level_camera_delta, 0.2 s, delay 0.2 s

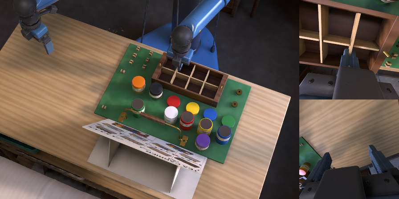R -412 1381 896, 0 100 0, -76 0 65, 94. L 115 1560 897, 0 100 1, -92 0 39, 3. Base. Camera 1614, 0 90 43, 100 0 0

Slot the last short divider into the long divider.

R500500500 L500508500500500500497 B500500500
